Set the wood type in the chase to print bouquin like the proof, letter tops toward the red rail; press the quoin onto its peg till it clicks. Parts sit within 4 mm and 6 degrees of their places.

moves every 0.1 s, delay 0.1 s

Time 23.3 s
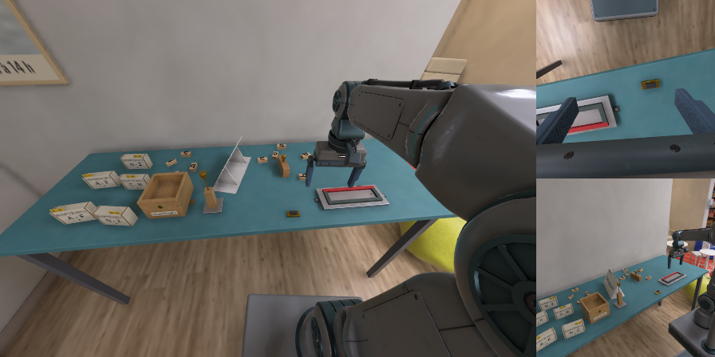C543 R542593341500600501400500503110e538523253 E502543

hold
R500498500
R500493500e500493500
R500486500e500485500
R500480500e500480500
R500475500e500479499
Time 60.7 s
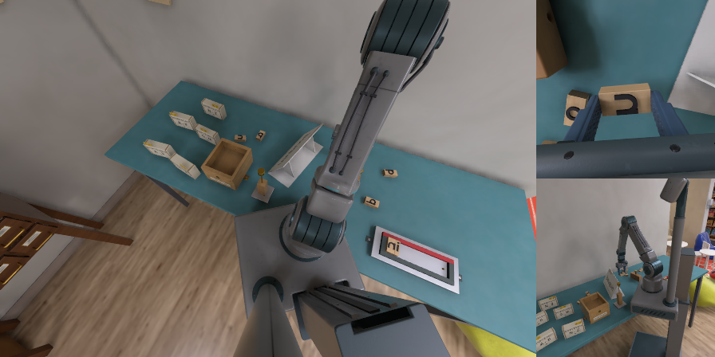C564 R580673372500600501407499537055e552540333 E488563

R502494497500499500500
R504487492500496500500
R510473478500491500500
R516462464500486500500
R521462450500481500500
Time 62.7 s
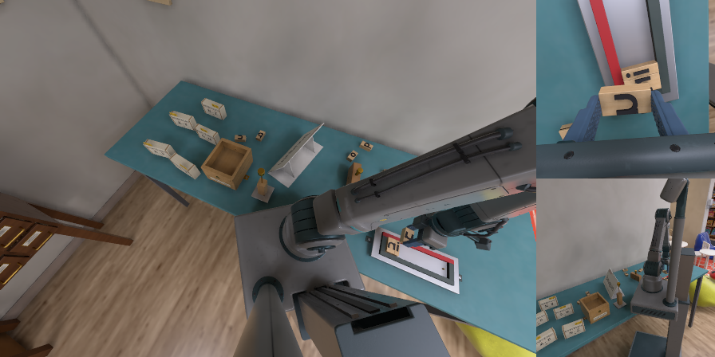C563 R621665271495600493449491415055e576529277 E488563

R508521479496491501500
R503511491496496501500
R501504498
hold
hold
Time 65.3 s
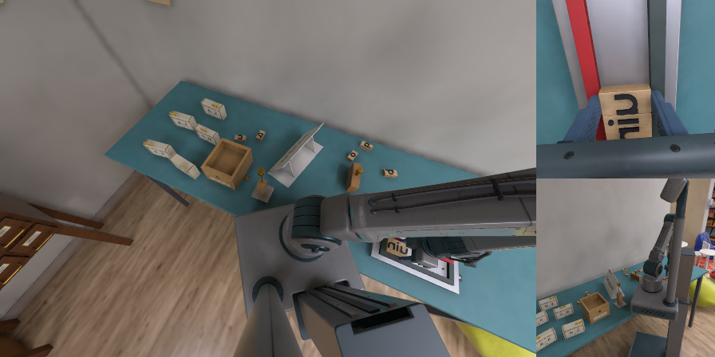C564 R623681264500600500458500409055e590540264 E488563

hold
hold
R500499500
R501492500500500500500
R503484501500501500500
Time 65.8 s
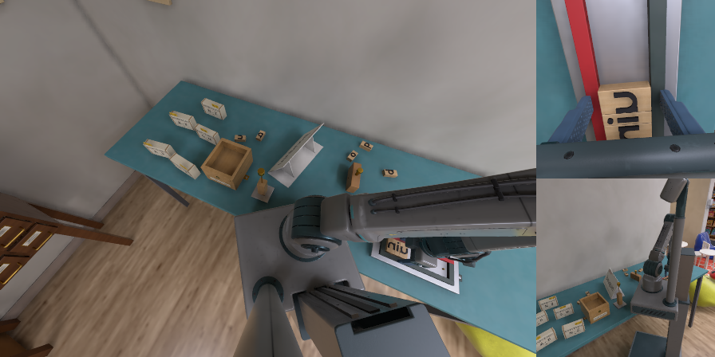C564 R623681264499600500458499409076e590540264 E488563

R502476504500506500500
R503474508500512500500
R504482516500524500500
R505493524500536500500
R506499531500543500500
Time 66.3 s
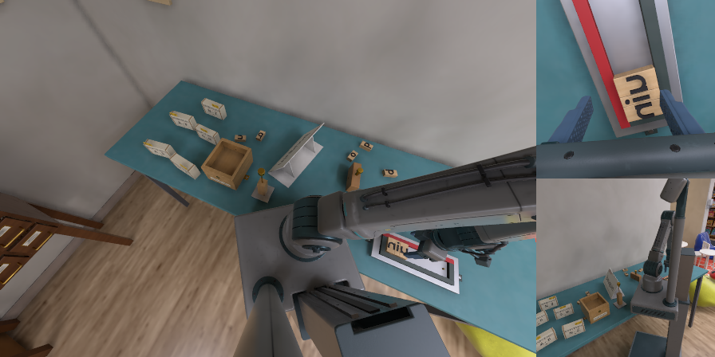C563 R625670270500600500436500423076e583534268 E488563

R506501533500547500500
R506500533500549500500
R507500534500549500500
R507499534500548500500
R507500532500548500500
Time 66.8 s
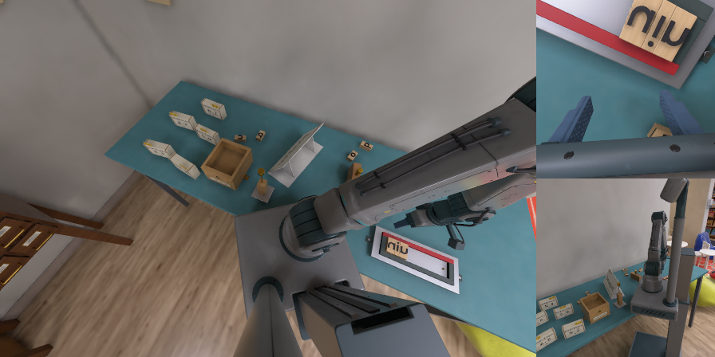C564 R628670287500600501400500501076e584535287 E488563

R507500531500549500500
R507500532500549500500
R507500532500549500500
R507501532500548500500
R507502532500548500500
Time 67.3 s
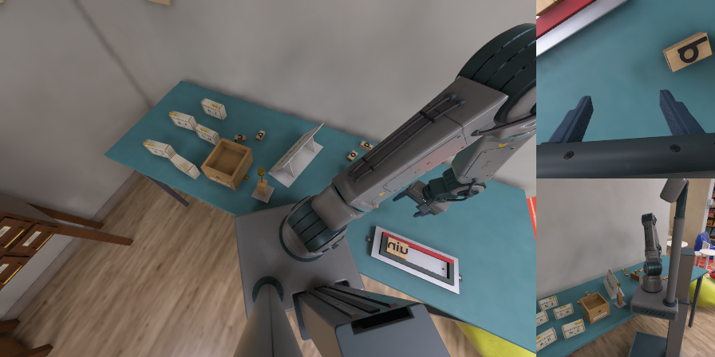C564 R632670304500600500440500580076e581539306 E488563

R507503534500549500500
R506504534500549500500
R506505533500549500500
R507505532500549499500
R508505532500549499500
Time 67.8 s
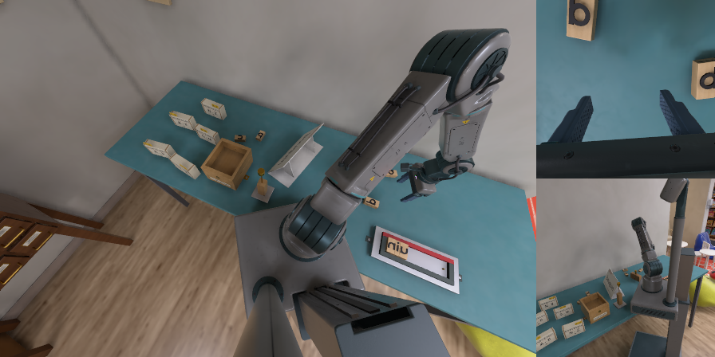C564 R636672322500600500526500597076e577547325 E488563

R507505533501548500500e488524533
R506506533501548500500e488526532
R506505533500549500500e488525529
R506505532500548500500
R506505529500543499500
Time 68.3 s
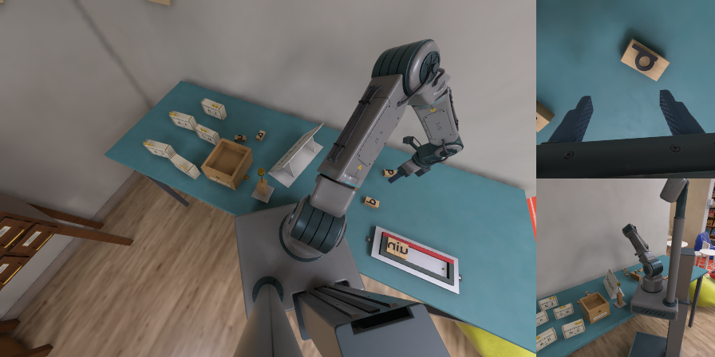C564 R639675340500600499592500539076e571561343 E488563

R505504524500536499500
R503502516500524500500
R501502508500513500500
hold
R500500500
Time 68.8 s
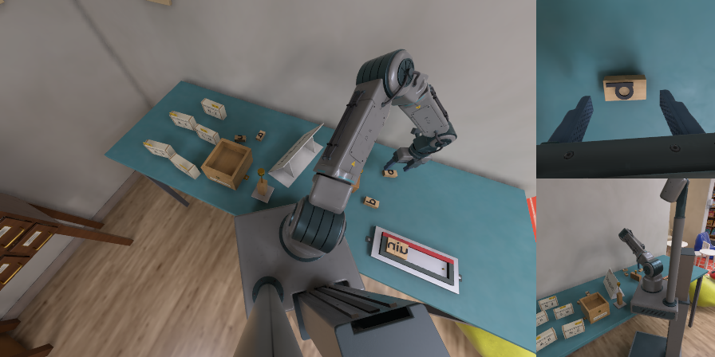C564 R641677349500600499600500492076e567570350 E488563

hold
hold
R500506500500502500500
R499513501500504500500
R499517500
R500516500501502500500
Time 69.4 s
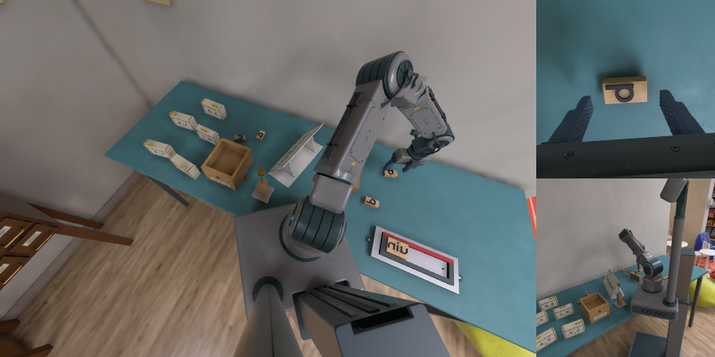C564 R641680349500600499599500490076e568571351 E488563

R500513499
R500509500
R500504500
hold
hold
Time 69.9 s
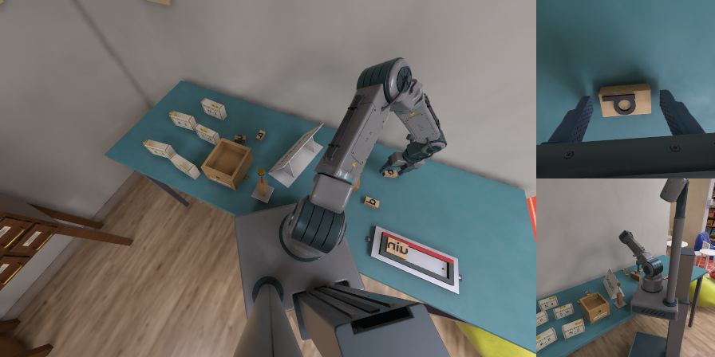C564 R641686349500600500599500488076e570574351 E488563

R500500500500500500469
hold
hold
hold
R500498500
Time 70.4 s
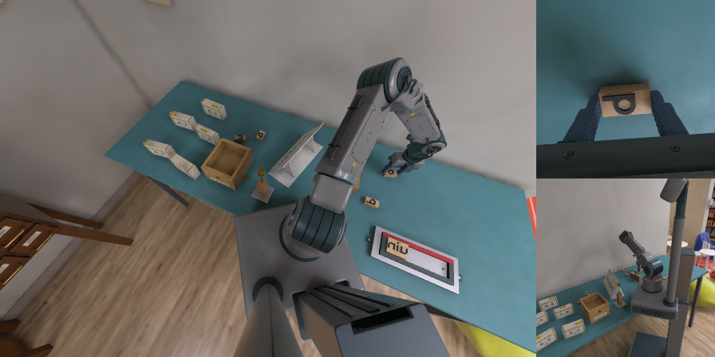C564 R641686349500600500599500488055e570574351 E488563

R500491500
R500482500
R500472500
R499469500
R500478500e491491499
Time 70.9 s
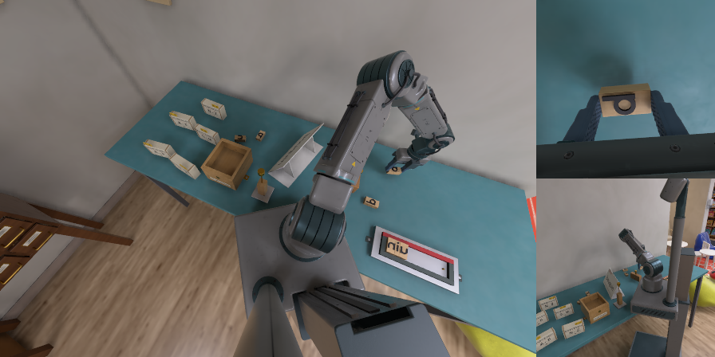C564 R641677349500600500599500488055e568570350 E488563

Re496499501
R500500500
hold
hold
R500499496500498500500
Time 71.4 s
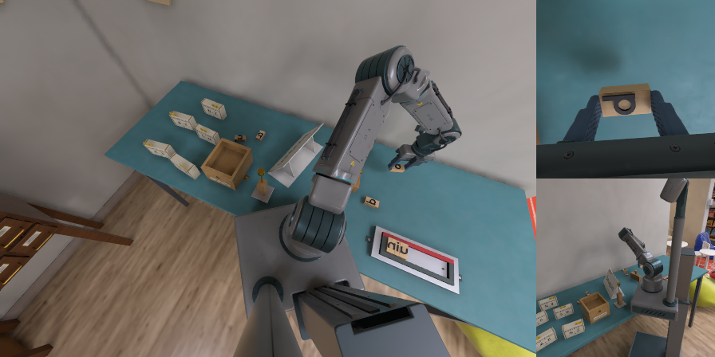C564 R641673349500600500599500488055e566568350 E488563

R499497490499496500500
R497493477500491500500
R495490463500485500500
R494488449500479500500
R492489439500475500500
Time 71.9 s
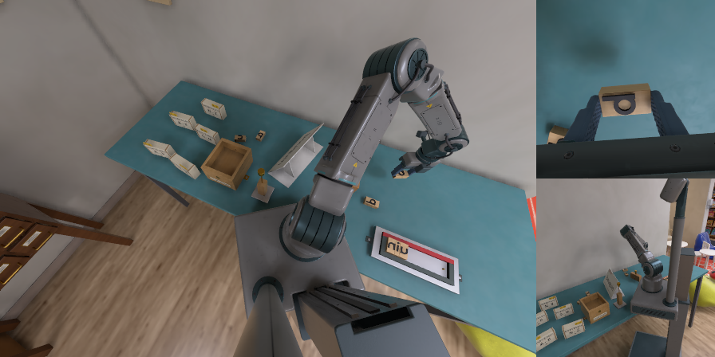C564 R640670337501600500600500506055e567562346 E488563

R492492434500474500500
R492496433499473500500
R493498434498473501500
R494500435497473502500
R493500436497474503500e518491470
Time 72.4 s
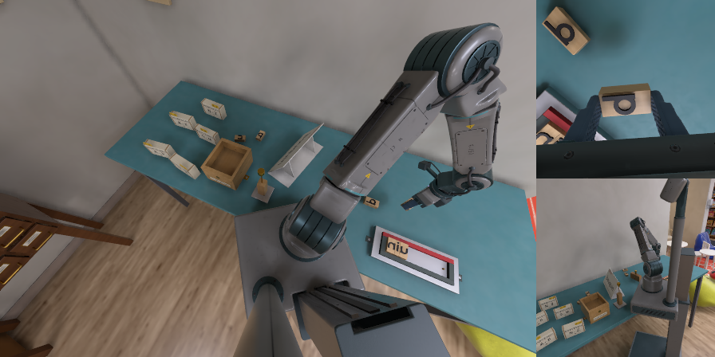C564 R636667302500600499585500552055e575548327 E488563

R492499436496474503500
R491499436496474503500
R492500438497475503500
R494507449497479503500
R496513462497484503500
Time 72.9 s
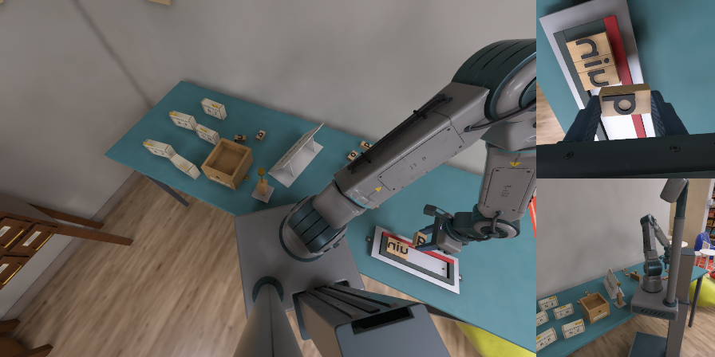C563 R631667268497600493552508585055e584543309 E488563

R498515478497491502500
R500512489497496502500
R500507497
R500502500499500500500
hold
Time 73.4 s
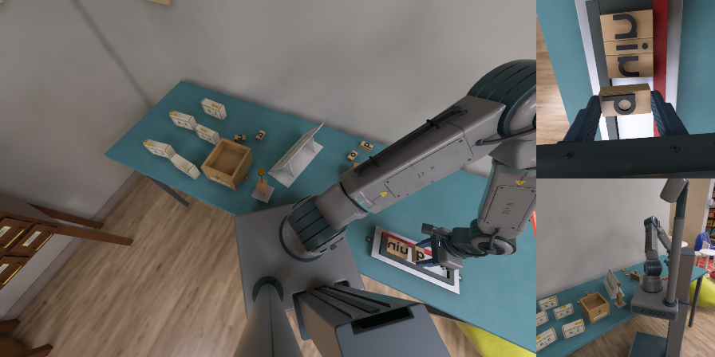C564 R631673259495599488541513590055e591547304 E488563

hold
R500506501
R500511503
R500512502
R501511501
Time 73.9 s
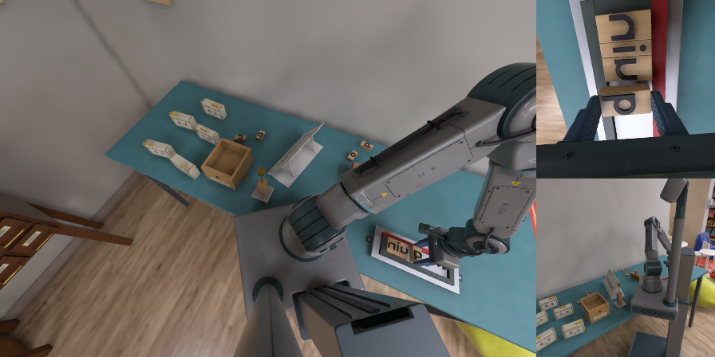C564 R631676260495599488541513590055e593548304 E488563

R502507502
R502503504501500499500
R501504503507500497500
R500506501512500495500
R500506500510500496500
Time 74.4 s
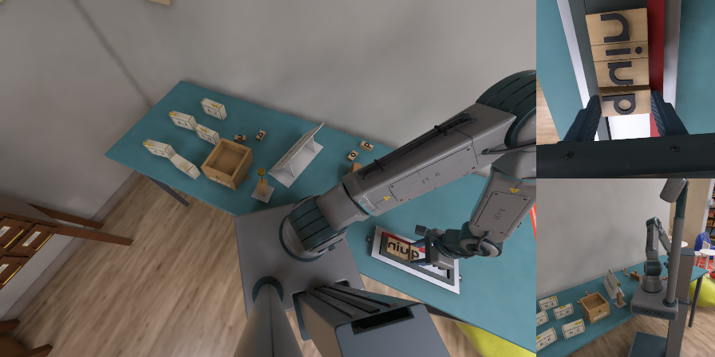C564 R632679260497600491542510590055e595549300 E488563

R499504499504500498500
R497503500
R497502500
R496502501
R495501502
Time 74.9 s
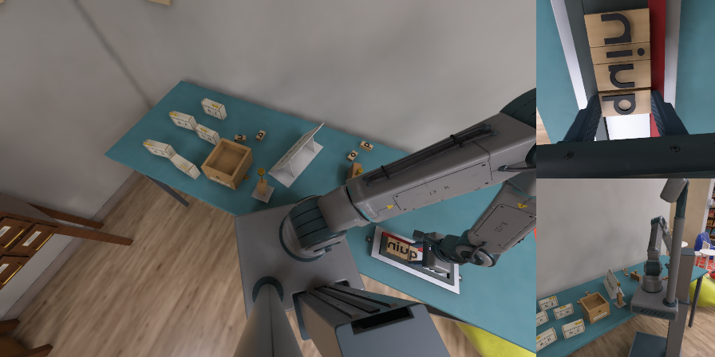C564 R631681261501600500542500591055e596547291 E488563

hold
hold
R498501500500500500521
hold
hold
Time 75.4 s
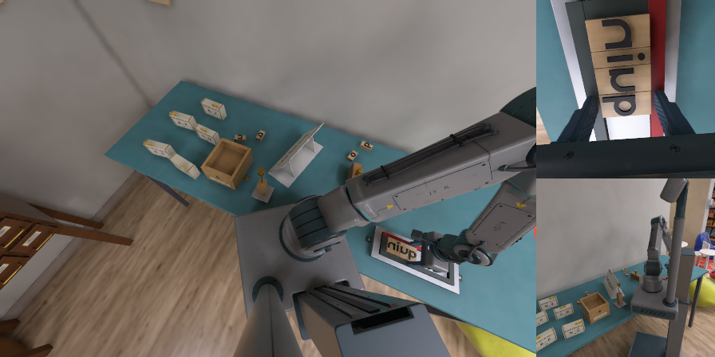C564 R630681261501600500542500591075e595546291 E488563

hold
hold
R501496499
R502489500
R500477505500499500500
R496466512500497500500
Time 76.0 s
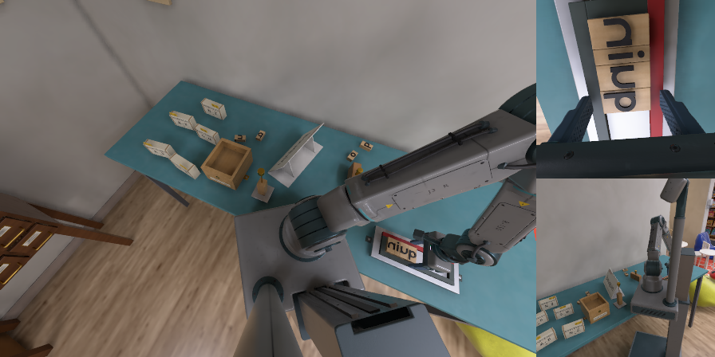C564 R630678261501600500542500591076e594545292 E488563

R488460524500494501500
R481458535500491501500
R476457545500488500500
R474458551500487500500
R472462553500486501500
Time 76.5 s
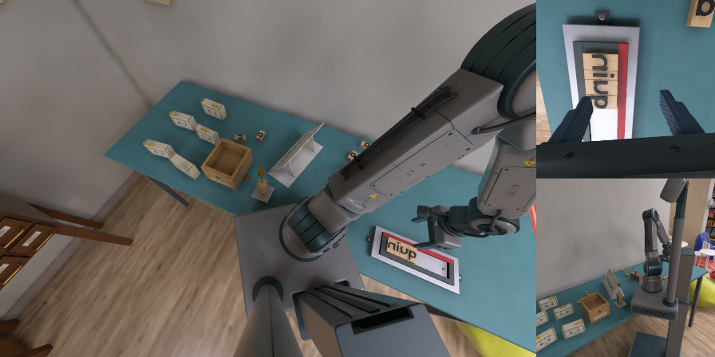C564 R622656278501600500527500596076e572531299 E488563

R471469552500486501500
R471481550500486500500
R470492548500486500500
R470498547500486501500
R470499545500486501500
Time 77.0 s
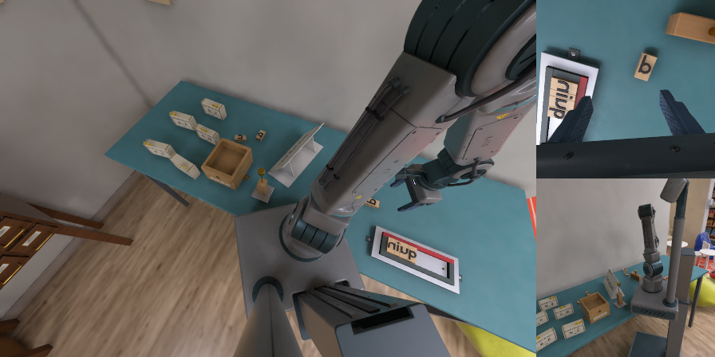C564 R606645305501600500501500600076e547521297 E488563

R468500543501486500500
R467500543501486500500
R466501542500486501500
R465501541500486501500
R463501539500486500500
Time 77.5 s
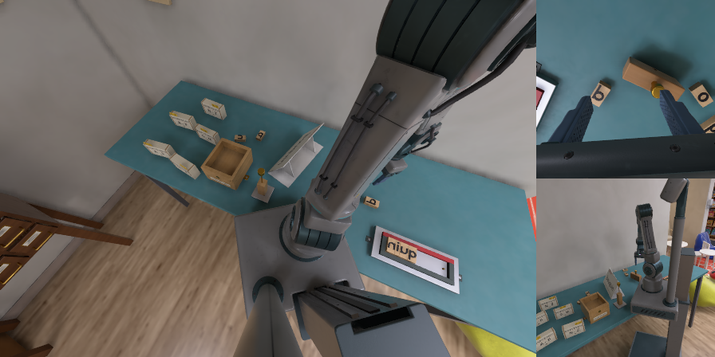C564 R591645326501600500478500598076e539520298 E488563

R461500538501486500500
R461500538501487501500
R461499537500487501500
R459500536500486500500
R458501535501486500500
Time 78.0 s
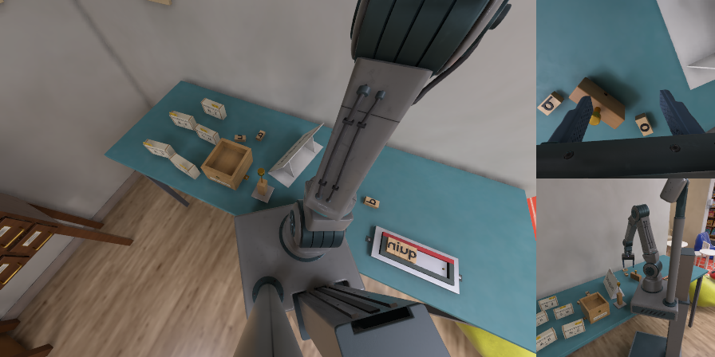C564 R568645349500600500452500588076e533520301 E488563

R458501534501486500500
R458501533500486501500
R457501531500486501500
R455501530500486500500
R454501529501486500500
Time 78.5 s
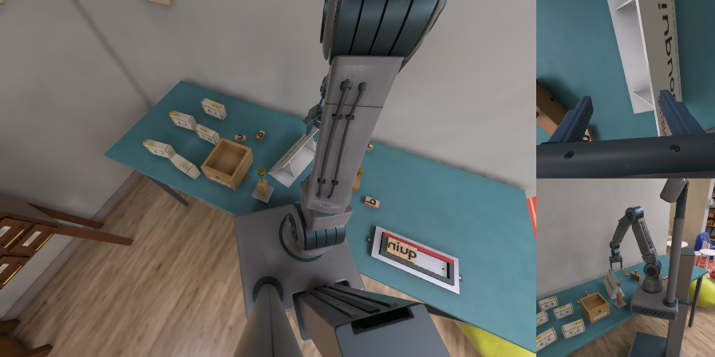C564 R545645366500600500431500572076e526522308 E488563

R452501528501486501500
R452500527500487501500e480508514
R451501526500487500500
R450508525500486500500
R450517523500486500500
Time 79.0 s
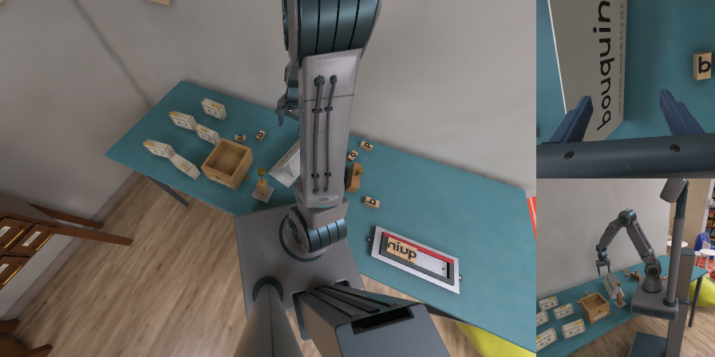C564 R519646381501600500415500552076e516526316 E488563

R450525522500486501500
R448530521501486501500
R446530519501486500500
R444529518501486500500
R445530518500487501500
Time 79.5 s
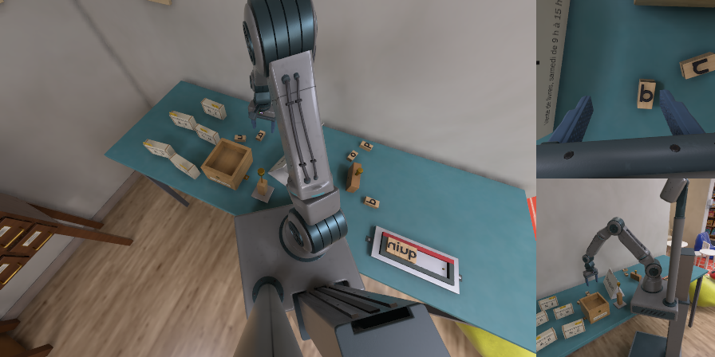C564 R490660392500600500404500528076e503538329 E488563

R447531519500487501500
R452529517501488500500
R459526513501490500500
R473518507501493501500
R486510503
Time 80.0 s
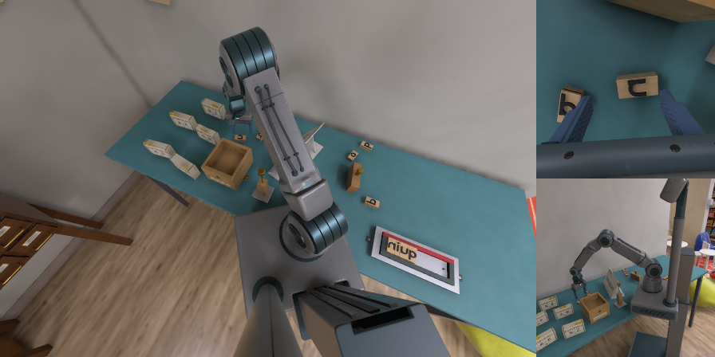C564 R465675401500600500400500507076e489555340 E488563

R496503501500499500500
R499501500
hold
hold
hold
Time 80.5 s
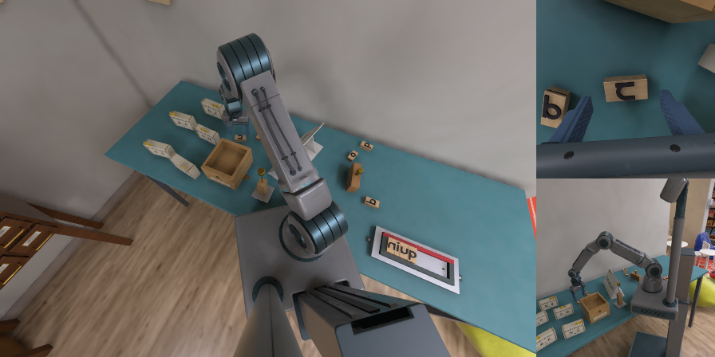C564 R463677401500600500400500505076e487558341 E488563

hold
R500507500
R500515500
R499517500
R500515499
R500510499501500501500
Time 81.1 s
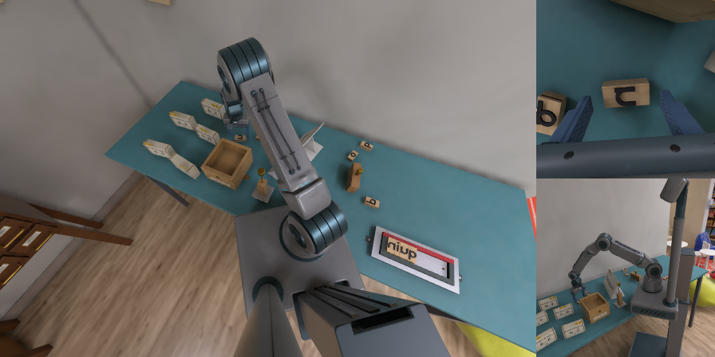C564 R463682401500600500400500505076e486561343 E488563

R500507499
R499504499
hold
hold
R501499500500500500469
